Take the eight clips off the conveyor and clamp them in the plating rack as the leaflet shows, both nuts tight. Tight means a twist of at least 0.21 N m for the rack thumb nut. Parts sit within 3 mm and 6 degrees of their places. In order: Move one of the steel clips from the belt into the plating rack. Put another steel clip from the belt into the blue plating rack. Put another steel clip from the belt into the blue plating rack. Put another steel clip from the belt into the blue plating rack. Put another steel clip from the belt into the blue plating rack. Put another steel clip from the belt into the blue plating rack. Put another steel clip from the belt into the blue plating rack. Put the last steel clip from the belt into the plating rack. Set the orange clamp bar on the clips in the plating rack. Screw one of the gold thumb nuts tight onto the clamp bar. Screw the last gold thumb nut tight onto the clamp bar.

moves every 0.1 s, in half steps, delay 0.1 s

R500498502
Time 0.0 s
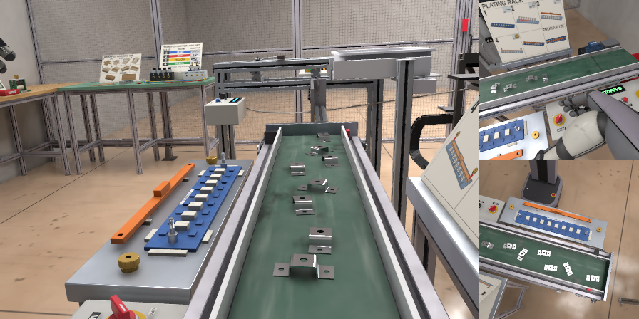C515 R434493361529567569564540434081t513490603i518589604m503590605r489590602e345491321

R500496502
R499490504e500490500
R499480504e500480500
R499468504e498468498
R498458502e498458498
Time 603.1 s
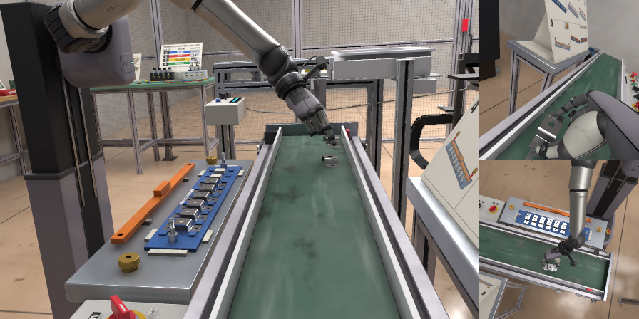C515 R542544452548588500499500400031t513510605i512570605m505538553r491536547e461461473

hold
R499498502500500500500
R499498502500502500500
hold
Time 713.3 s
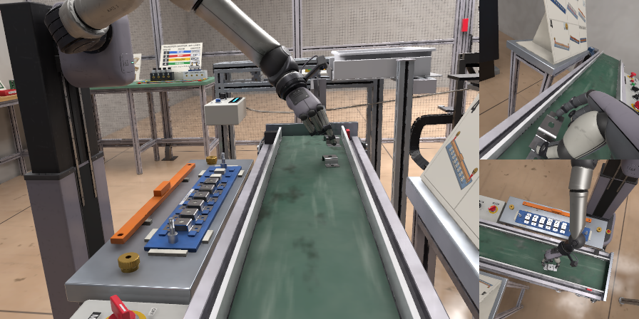C515 R542544452548588499499499400031t513510605i512570605m505538553r491536547e461461473

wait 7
R497498503501500502500
hold
hold
R499496502
hold
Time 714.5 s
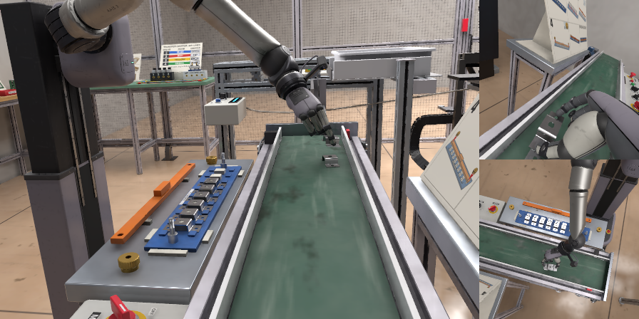C515 R542544452547588499499500400031t513510605i512570605m505538553r491536547e461461473

hold
R499498502501500498500
hold
R499498502
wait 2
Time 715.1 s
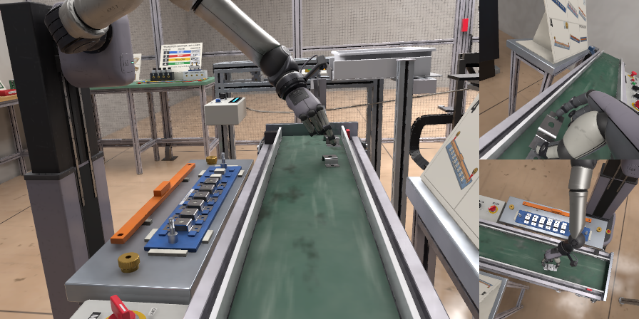C515 R542544452548588500499501400031t513510605i512570605m505538553r491536547e461461472

R499496502498500501500
hold
hold
hold
R499498502
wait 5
R499498502
hold
hold
R497498503
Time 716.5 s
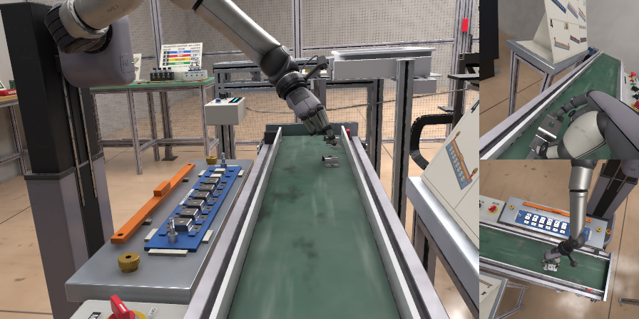C515 R542544452548588499499500400031t513510605i512570605m505538553r491536547e461462473

hold
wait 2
R499498502499502498500
hold
hold
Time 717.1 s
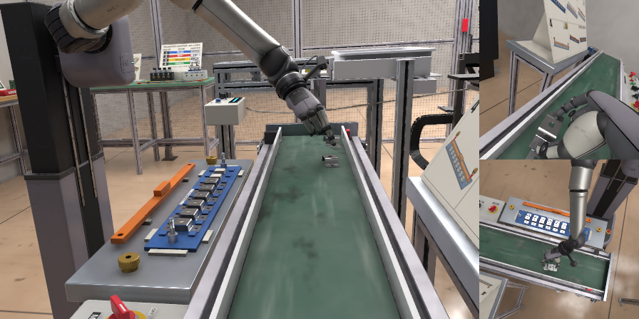C515 R542544452548588499498500400031t513510605i512570605m505538553r491536547e461461473

hold
R499496502
R499496502500498500500
hold
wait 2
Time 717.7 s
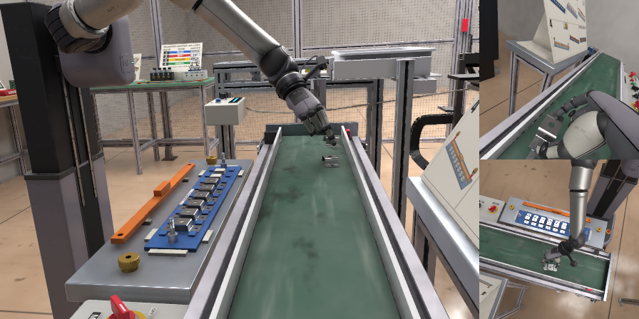C515 R542544452548588499499500400031t513510605i512570605m505538553r491536547e461461473

hold
R499498502500502500500
hold
hold
hold
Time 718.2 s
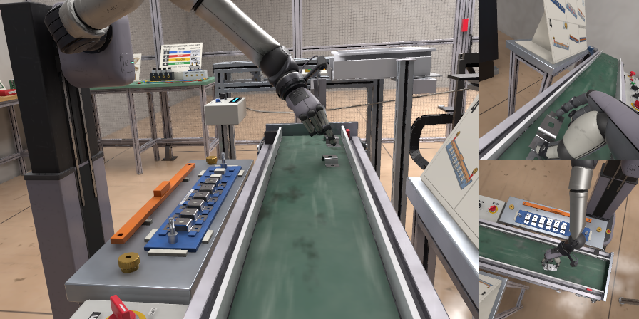C515 R542544452548588499498500400031t513510605i512570605m505538553r491536547e461462473

R499496502498498501500
hold
hold
R499498502500498500500
hold
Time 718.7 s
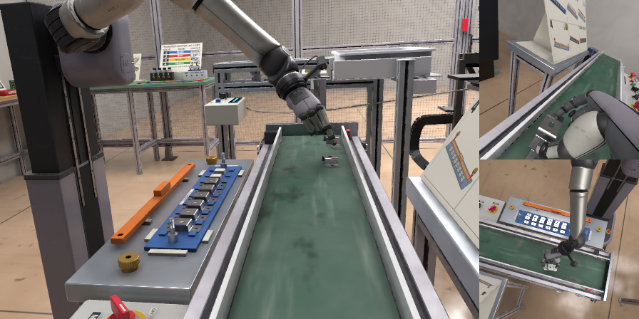C515 R542544452548588499499499400031t513510605i512570605m505538553r491536547e461461473

hold
hold
R499496502500502500500
R499496504500504500500
hold
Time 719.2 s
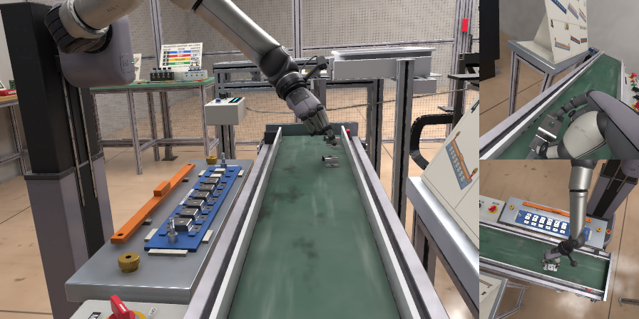C515 R542544452548588499499500400031t513510605i512570605m505538553r491536547e461461473

hold
hold
R498498501
R498498501500498500500
R498498501
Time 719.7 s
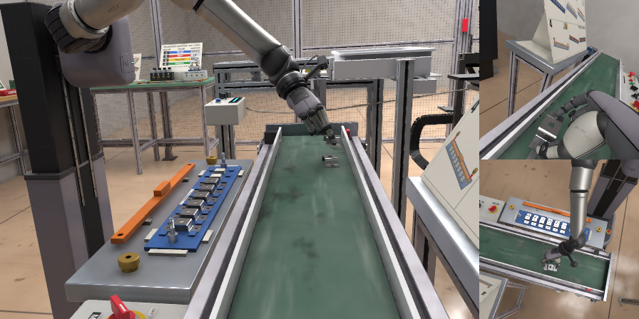C515 R542544453548588499498500400031t513510605i512570605m505538553r491536547e461462473

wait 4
R497498503
hold
hold
hold
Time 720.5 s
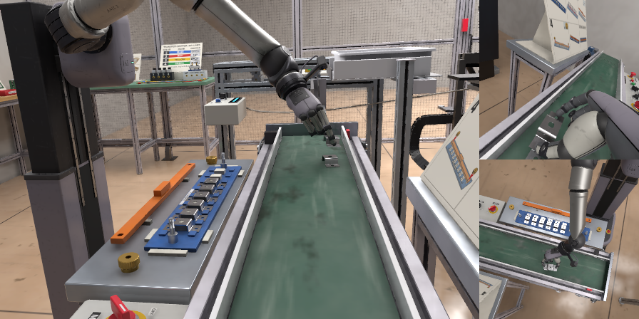C515 R542544452548588499499500400031t513510605i512570605m505538553r491536547e461461473

hold
R501496502500498500500
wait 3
R497498503500502500500
hold
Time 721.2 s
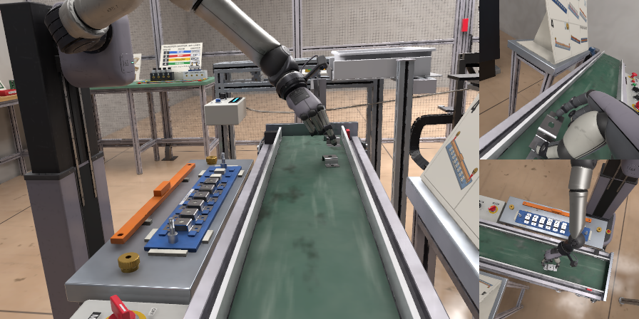C515 R542544452548588500500500400031t513510605i512570605m505538553r491536547e461461473

R497498503500502500500
hold
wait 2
R499496504
hold
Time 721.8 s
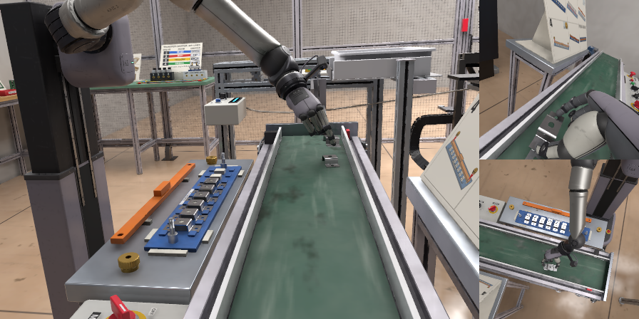C515 R542544452548588499498500400031t513510605i512570605m505538553r491536547e461461473

hold
R499498502
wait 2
R499498502499498498500
R499498502499496498500
hold
